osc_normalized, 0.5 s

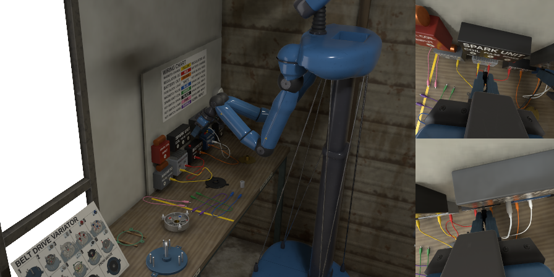R 620 -10 208, 48 0 -88, 0 -100 0, 11. L 571 189 271, 54 0 -84, 1 -100 0, 11. Base. Camera -474 2189 1256, 40 -82 -41, -90 -44 1

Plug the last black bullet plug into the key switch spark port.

[0.024, 0.000, 0.001, 0.000, 0.000, 0.000, 1.00, 0.000, 0.000, 0.000, 0.000, 0.000, 0.000, 1.00, 0.000, 0.000, 0.000]
